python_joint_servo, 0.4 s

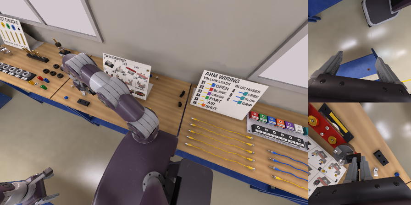R joints 16 53 14 60 0 53 13, 565 -338 185, 0 0 -100, 49 87 0, 10. L joints 1 19 33 105 0 23 56, 398 195 182, 0 0 -100, -84 54 0, 89. Torso joints 848. Base. Head -69 61. Camera -33 -62 856, 17 -46 -87, -93 -36 0
right.servo_j([0.287, 0.927, 0.250, 1.040, 0.002, 0.922, 0.226])
right.gripper.move(0.010)
left.servo_j([0.021, 0.327, 0.580, 1.833, 0.000, 0.399, 0.983])
left.gripper.move(0.089)
torso.move(0.848)
base.move(0.000, 0.000, 0.000)
head.move(-1.207, 1.058)

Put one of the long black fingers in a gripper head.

right.servo_j([0.291, 0.936, 0.253, 1.037, 0.002, 0.913, 0.231])
right.gripper.move(0.000)
